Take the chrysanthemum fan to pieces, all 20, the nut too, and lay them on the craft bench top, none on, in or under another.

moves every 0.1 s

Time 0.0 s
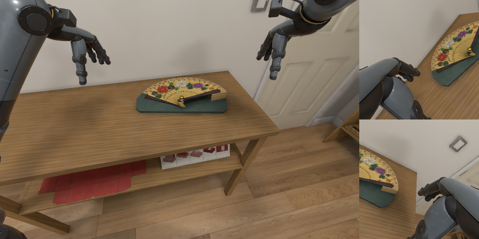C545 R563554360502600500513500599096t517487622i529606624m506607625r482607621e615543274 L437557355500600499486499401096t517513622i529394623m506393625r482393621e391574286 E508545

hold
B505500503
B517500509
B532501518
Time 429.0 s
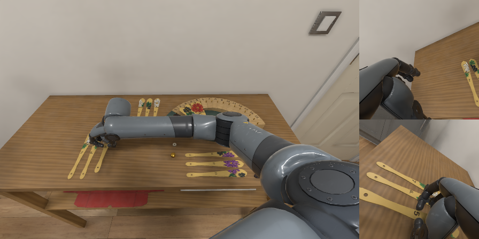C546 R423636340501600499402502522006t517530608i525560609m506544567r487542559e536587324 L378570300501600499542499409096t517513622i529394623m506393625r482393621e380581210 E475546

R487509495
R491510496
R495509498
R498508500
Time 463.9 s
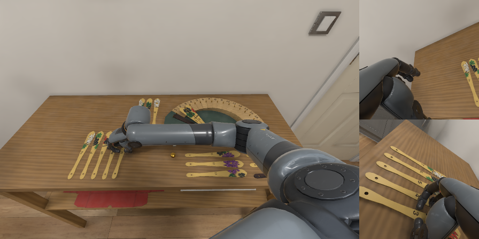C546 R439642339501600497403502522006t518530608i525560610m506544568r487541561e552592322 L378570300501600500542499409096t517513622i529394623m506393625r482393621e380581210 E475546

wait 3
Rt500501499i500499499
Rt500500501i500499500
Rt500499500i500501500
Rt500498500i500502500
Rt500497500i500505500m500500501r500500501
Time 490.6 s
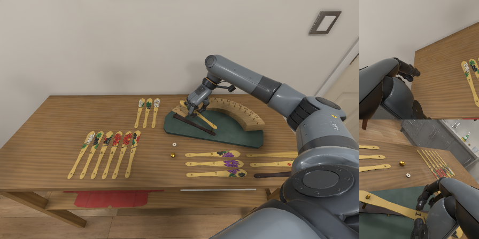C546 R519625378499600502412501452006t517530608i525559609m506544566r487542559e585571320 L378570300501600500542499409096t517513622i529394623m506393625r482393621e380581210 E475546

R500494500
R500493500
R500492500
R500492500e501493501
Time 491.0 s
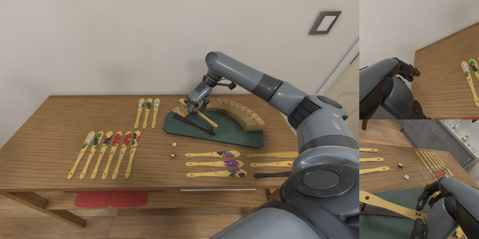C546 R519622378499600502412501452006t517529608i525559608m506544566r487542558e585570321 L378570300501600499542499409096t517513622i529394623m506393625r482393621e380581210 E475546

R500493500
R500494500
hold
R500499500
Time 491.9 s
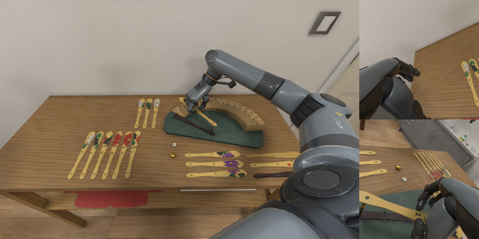C546 R518621378500600502411501454006t517529608i525559608m506544566r487542558e586569320 L378570300501600499542499409096t517513622i529394623m506393625r482393621e380581210 E475546

R487500492500505500500
R483500489499507500500
R480500486499509500500
R477500484499510500500
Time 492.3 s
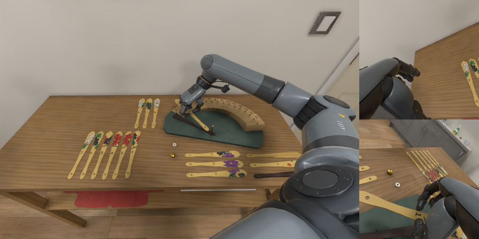C546 R510621372500600501407500464006t517529608i525559608m506544566r487542558e587569319 L378570300501600499542499409096t517513622i529394623m506393625r482393621e380581210 E475546

R474500483499511500500
R474502483500510500500
R475503484500510500500
R476504484499510500500
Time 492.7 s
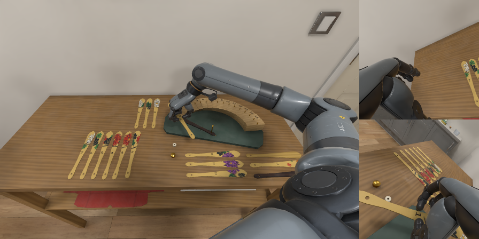C546 R498622365501600500402501479006t517529608i525559608m506544566r487542558e588570318 L378570300501600499542499409096t517513622i529394623m506393625r482393621e380581210 E475546

R477505484499509500500e500501500
R477507484500508500500
R477508484500507501500
R478510484500507501500
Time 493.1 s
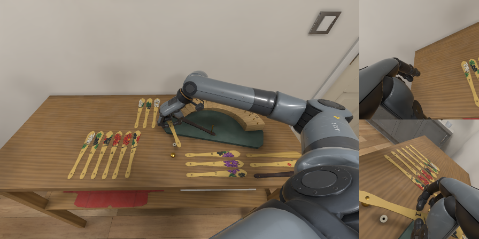C546 R488625358501600499400501491006t517529608i525559608m506544566r487542558e587571318 L378570300501600499542499409096t517513622i529394623m506393625r482393621e380581210 E475546

R478511484500507500500
R478510485500507500500
R478509485500508500500
R478509484500508500500
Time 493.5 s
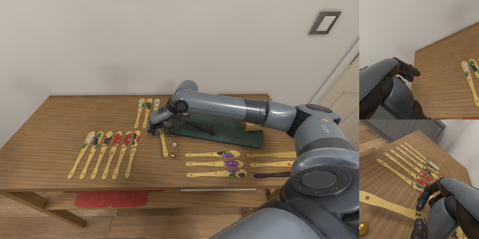C546 R479629351501600498400501503006t517529608i525559608m506544566r487542558e584576319 L378570300501600499542499409096t517513622i529394623m506393625r482393621e380581210 E475546

R477510484500507500500
R477510484500507500500
R478510485499507500500
R479510485499507500500
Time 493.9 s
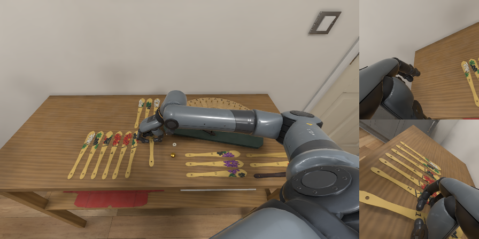C546 R469633344501600497401502514006t517529608i525559608m506544566r487542558e579582319 L378570300501600499542499409096t517513622i529394623m506393625r482393621e380581210 E475546

R480509486500506500500
R483509488500505500500
R487509492500504500500
R492509494500503501500
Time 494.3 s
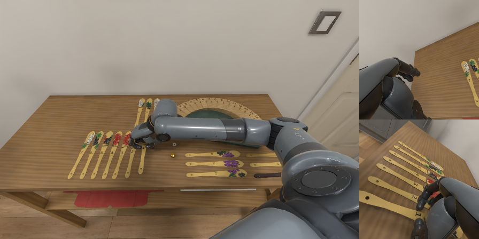C546 R462637339501600497402502521006t517529608i525559608m506544566r487542558e573587319 L378570300501600499542499409096t517513622i529394623m506393625r482393621e380581210 E475546

R495509496500502501500
R497509498
R499508499
R500506499501500500500
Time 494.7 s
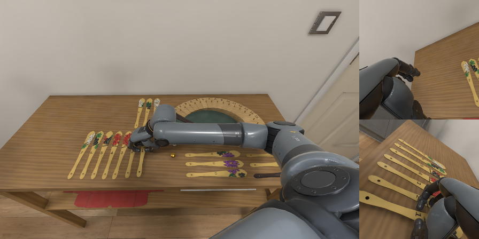C546 R461641339501600497402502522006t517529608i525559608m506544566r487542558e572590318 L378570300501600499542499409096t517513622i529394623m506393625r482393621e380581210 E475546

R500505500
R500503500
R499502500
hold
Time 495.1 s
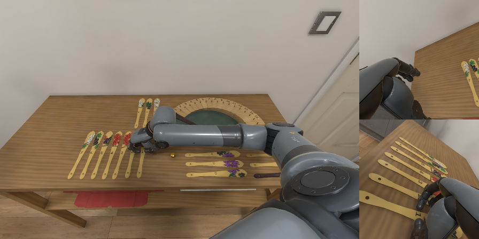C546 R460643339501600497402501522006t517529608i525559608m506544566r487542558e572591318 L378570300501600500542499409096t517513622i529394623m506393625r482393621e380581210 E475546

R500500500
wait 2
Rt502504499i500497499
hold
R501500500
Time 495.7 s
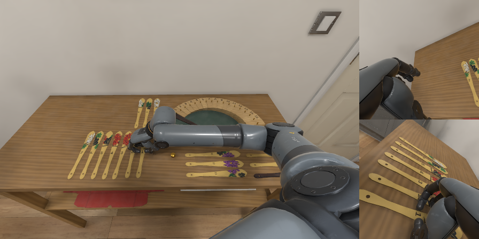C546 R460643339501600497402501522006t517530608i525559609m506544566r487542558e572591318 L378570300501600500542499409096t517513622i529394623m506393625r482393621e380581210 E475546

hold
hold
R501500500
hold
Rt501503499i500498499
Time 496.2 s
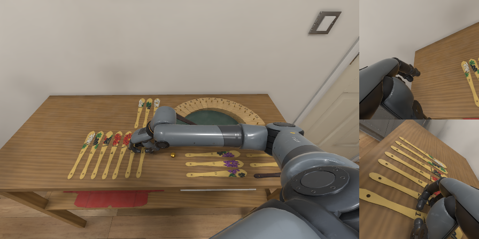C546 R461643339501600497402501522006t518530608i525559609m506544566r487542558e572591317 L378570300501600500542499409096t517513622i529394623m506393625r482393621e380581210 E475546

Rt500501500i500499500
Rt500499500i500501500
Rt500498500
Rt500497500i500503500
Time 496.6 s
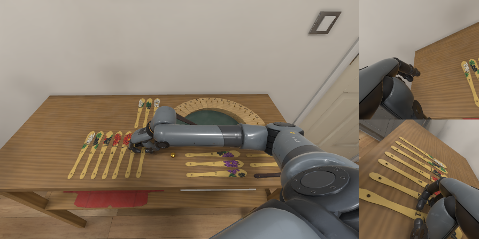C546 R461643339501600497402501522007t517529608i525560609m506544566r487542558e572591317 L378570300501600500542499409096t517513622i529394623m506393625r482393621e380581210 E475546

Rt500497500i501505500m500500504r500499503
Rt500499500m500500506r500499505
Rm500500506r500498506
Rm500500504r500499505
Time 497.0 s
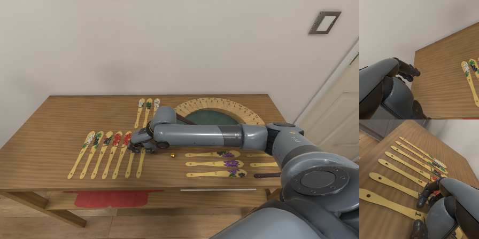C546 R461643339501600497402501522011t517527608i526565609m506544572r487541563e572591317 L378570300501600500542499409096t517513622i529394623m506393625r482393621e380581210 E475546

Rm500500503
Rr500500502
hold
hold
R499498500
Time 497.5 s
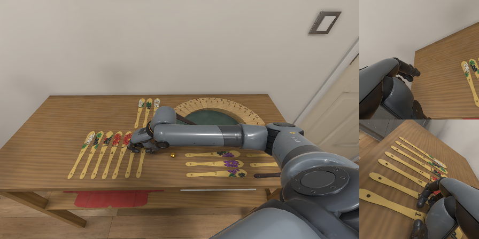C546 R461643339501600497402501522011t517527608i526565609m506544575r487540567e572591317 L378570300501600500542499409096t517513622i529394623m506393625r482393621e380581210 E475546

R499496500
R500492500
R502489501
R506486502500501500500
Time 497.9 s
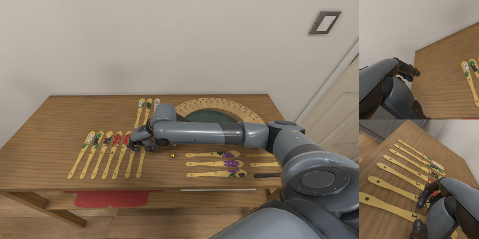C546 R461639339501600497403501522011t517527608i526565609m506544575r487540567e573590318 L378570300501600500542499409096t517513622i529394623m506393625r482393621e380581210 E475546

R512484503
R522484505500502500500
R529483507500502500500e526480497
R535483509500502500500
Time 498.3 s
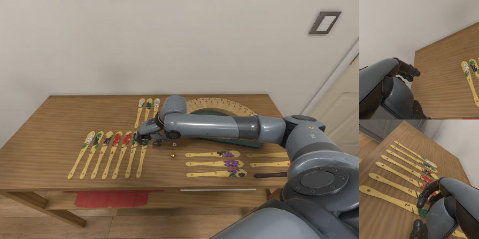C546 R471631342500600498403501525011t517527608i526565609m506544575r487540567e581584317 L378570300501600500542499409096t517513622i529394623m506393625r482393621e380581210 E475546

R538483510500503499500
R538483510501503499500
R538483510501503500500
R537484510500502500500
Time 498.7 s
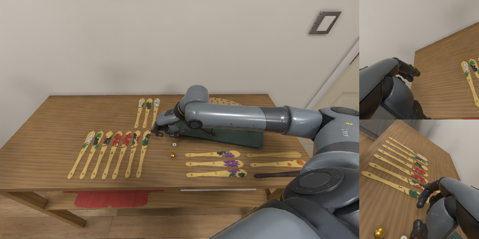C546 R488624346500600499404501529011t517527608i526565609m506544575r487540567e595572312 L378570300501600500542499409096t517513622i529394623m506393625r482393621e380581210 E475546

R537486511500502499500
R537488511500503499500
R536491511500503500500
R536495511501503500500
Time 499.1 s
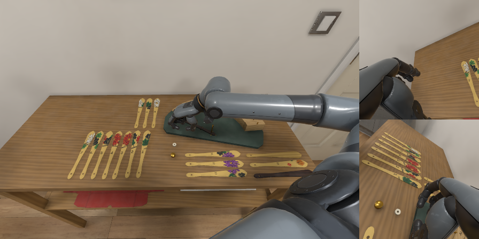C546 R504619351501600500406501533011t517527608i526565609m506544575r487540567e604558305 L378570300501600500542499409096t517513622i529394623m506393625r482393621e380581210 E475546

R536497511
R536498510500502499500
R536498510500503500500
R535498510501503500500
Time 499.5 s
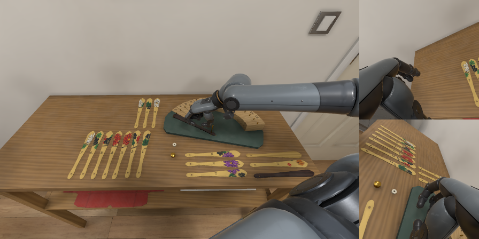C546 R520618356500600501407500537011t517527608i526565609m506544575r487540567e608542298 L378570300501600500542499409096t517513622i529394623m506393625r482393621e380581210 E475546

R535497510501503499500
R532498509
R527499508500502500500
R519499506500502500500
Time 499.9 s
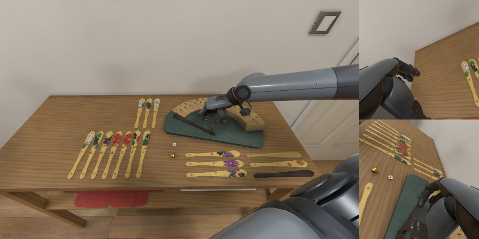C546 R532618360501600502408500540011t517527608i526565609m506544575r487540567e607529294 L378570300501600500542499409096t517513622i529394623m506393625r482393621e380581210 E475546

R512499504
R506499502
hold
hold
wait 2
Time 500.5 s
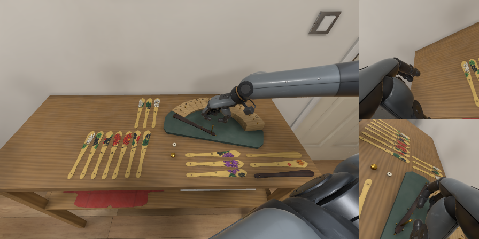C546 R534617361501600502409500540011t517527608i526565609m506544575r487540567e606527293 L378570300501600500542499409096t517513622i529394623m506393625r482393621e380581210 E475546

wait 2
R499500499
hold
R500500500
hold
Ri500501500
Rt500497504i500505506m500500504
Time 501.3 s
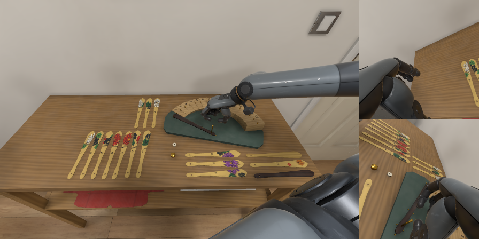C546 R534617361501600502409500540011t517527608i526566609m506544575r487540567e606527293 L378570300501600500542499409096t517513622i529394623m506393625r482393621e380581210 E475546

Rt499487512i501517514m500506522
Rt499472515i503531515m500529543
Rt500469510i503530507m500554542
Rt501475502i502522499m500551524
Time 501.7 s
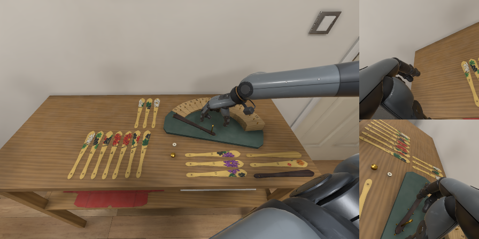C546 R534617361501600502409500540078t517497624i528599625m506582623r487540567e606527293 L378570300501600500542499409096t517513622i529394623m506393625r482393621e380581210 E475546

Ri501510498m500536506
Rt500493498m500516500
Rt500497499
hold
hold
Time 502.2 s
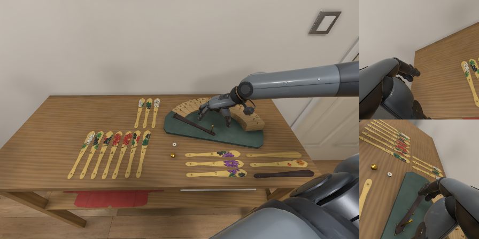C546 R534617361501600502409500540096t517487622i529606623m506607625r487540567e606527293 L378570300501600500542499409096t517513622i529394623m506393625r482393621e380581210 E475546

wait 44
R500502500t500512502i499491501m500495500
R500503500t500518502i499485501m500489500
R500505500t500517501i499486501m500488500
R500508500t500513500i499488500m500488500
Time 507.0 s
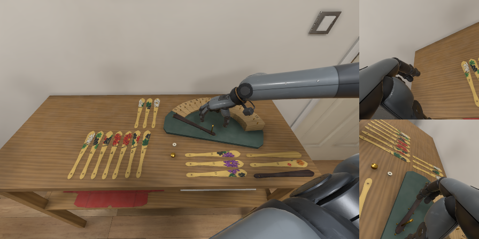C546 R534619361501600502409500540075t517503624i528592625m506597625r487540567e607528294 L378570300501600500542499409096t517513622i529394623m506393625r482393621e380581210 E475546

R500510499t500513500i499488500m500488500
R500509499t500515500i499488500m500488500
R500509499t500515500i499488500m500488500
R500510500i499488500m500488500
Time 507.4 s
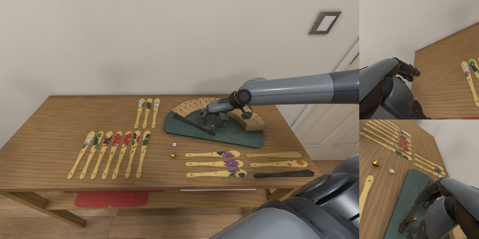C546 R534623361501600502409500540043t517520624i526577625m506582625r487540567e608531294 L378570300501600500542499409096t517513622i529394623m506393625r482393621e380581210 E475546

R500510500t500508500i499488500m500488500
R500510500t500506500i499495500m500488500
R500509500t500502500i499495500m500493500
R500509500t500503500m500495500
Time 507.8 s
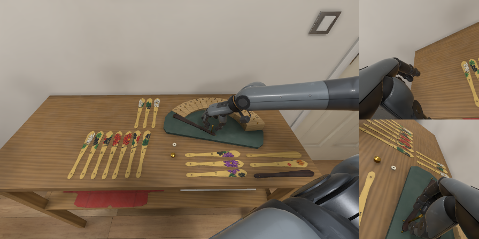C546 R534627361501600502408500540023t517528624i525567625m506568625r487540567e609536295 L378570300501600500542499409096t517513622i529394623m506393625r482393621e380581210 E475546

R500507500t500500499m500499500
R499504500t500505499i500496499m500497499r500500498
Rt499500500i500499500m500499500r500500501
R500500501t500503499i500498499m500498499r500500499
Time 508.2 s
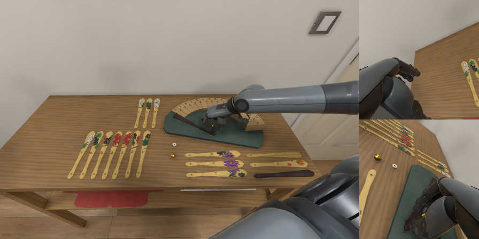C546 R534629361501600502409500540017t517530623i525563624m506565624r487540566e609538296 L378570300501600499542499409096t517513622i529394623m506393625r482393621e380581210 E475546

Rt500504499i500498499m500498499r500500497
Rt500499500i500501500m500499500r500500501
Rt500498501i500500501m500499501r500500502
R502500499t500501501i500498501m500497501r500500502
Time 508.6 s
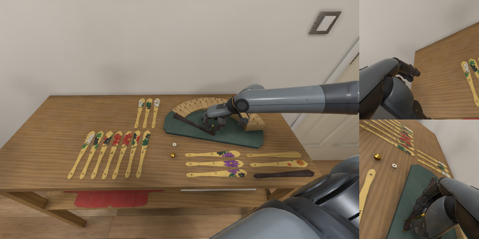C546 R534629361501600502409500540016t517531623i525563624m506564624r487540566e609538296 L378570300501600500542499409096t517513622i529394623m506393625r482393621e380581210 E475546

Ri500496500m500496500
R502500499t500504500i499495500m500495500
Rt500504500i500495500m500495500
Ri500495500m500495500
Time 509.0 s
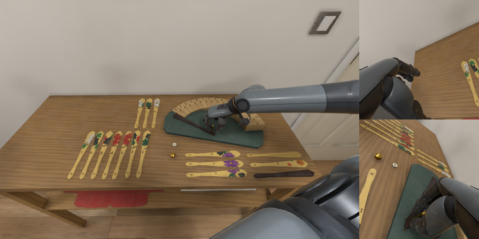C546 R535629361501600502409500540007t517534623i524557625m506558625r487540567e609537295 L378570300501600500542499409096t517513622i529394623m506393625r482393621e380581210 E475546

Rt500503500i499494500m500495500
Rt500504500m500495500
Rm500496500
Rt500504501
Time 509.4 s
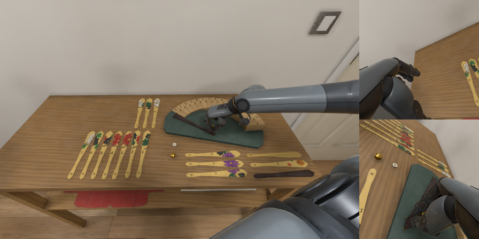C546 R535629361501600502409500540000t517538623i524552625m506552625r487540567e609537295 L378570300501600500542499409096t517513622i529394623m506393625r482393621e380581210 E475546

Rt500504500
Rt500505498i500496499m500497499r500500499
R500498500t501509496i499493498m500495498r500500497
R500497500t501508496m500495497
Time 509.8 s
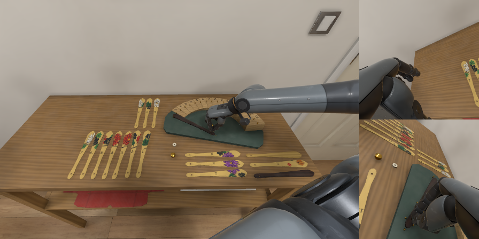C546 R535629361501600502409500540000t517543622i524550625m506549624r487540565e609537295 L378570300501600499542499409096t517513622i529394623m506393625r482393621e380581210 E475546

R499496500t501507497i499494498m500496498r500500497
R499495500r500500497
R499494500r500500497
R500494499t501507498r500500497
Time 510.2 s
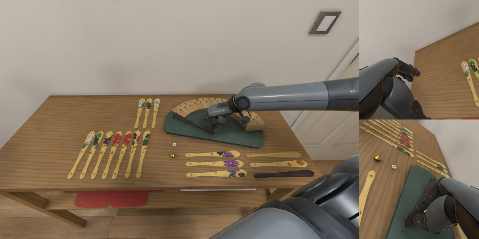C546 R534627361501600502409500540000t516544622i524549624m506547623r487540562e609535295 L378570300501600500542499409096t517513622i529394623m506393625r482393621e380581210 E475546

R500494500t501503500i500497499m500499500r500500497
R500494500t501502500i500499499m500501500
R500495500t501501500i500500499m500502501r500501499
R500496500t501501500i500501500r500501501
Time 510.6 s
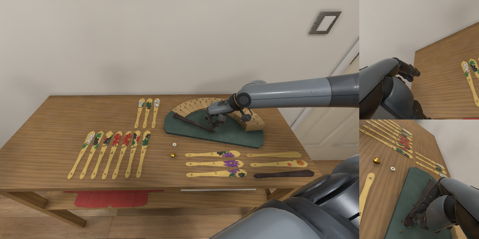C546 R535625361501600502409500540000t516543623i524548624m506548623r487541559e608533295 L378570300501600500542499409096t517513622i529394623m506393625r482393621e380581210 E475546

Rt501503499i500500499m500501500r500501503
hold
Rt501505498m500499499r500500502
R501500500t502507498i500499499m500498499r500499500
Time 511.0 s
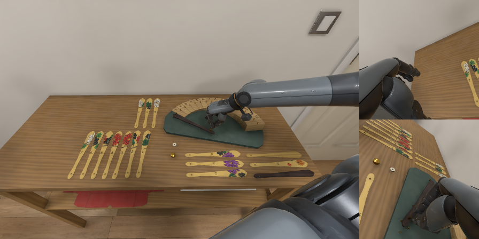C546 R535624361501600502409500540000t516543623i524548624m506549623r487541562e608532295 L378570300501600500542499409096t517513622i529394623m506393625r482393621e380581210 E475546

Rt502509497i500498499m500497499r500500499
Ri500498498r500501498
Rt502506498i500499499m500499499r500501498
Rt502504498r500500499
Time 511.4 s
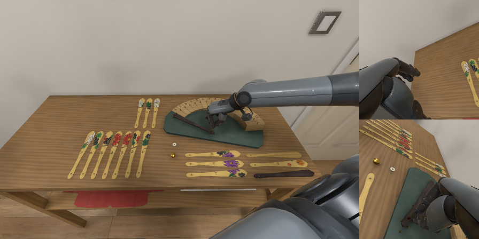C546 R535624361501600502409500540000t516544623i524548624m506548623r487542560e608532295 L378570300501600500542499409096t517513622i529394623m506393625r482393621e380581210 E475546

Rt502505498
Rt502508497i500498498m500498499
Rt502511496i500497498m500497499r500500499
R501501500i500497498
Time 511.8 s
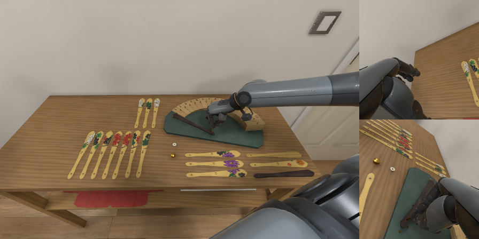C546 R535624361501600502409500540000t516544622i523547624m506547623r487542559e608532295 L378570300501600500542499409096t517513622i529394623m506393625r482393621e380581210 E475546

R501503500t503513496i500495498m500494498r500501498
R502504500t502508497i500498498m500498499
R502504501t502505499i500500499m500501500r500501500
R502504501t502501500i500502500m500502501r500499502
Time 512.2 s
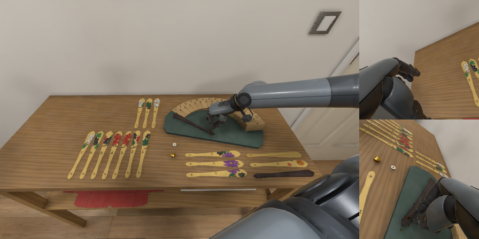C546 R535626361501600502408500540000t516543623i523547624m506548623r486543558e608533295 L378570300501600500542499409096t517513622i529394623m506393625r482393621e380581210 E475546

R502504501t502504499i500501500m500501500r500499503
R501504500t502504499r500499503
Rt502503499i500501500r500499503
R500502500t502504499
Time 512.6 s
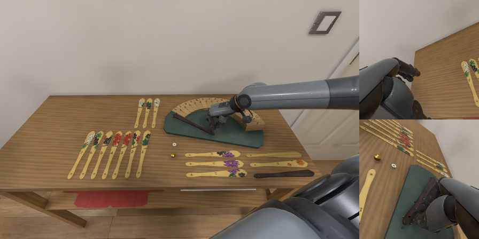C546 R536627361501600502408500540000t516543623i524548624m506549623r487541562e608535295 L378570300501600500542499409096t517513622i529394623m506393625r482393621e380581210 E475546

hold
Rt502505498i500500499
Rt501504499r500500499
Rm500499500
Rt502506498i500499499
Rt502503499i500501500m500499500
Rt501502499m500501500r500500501
hold
Rt502504499m500500499
Rt502508498i500499499m500498499
Rt502508497i500498499r500501498
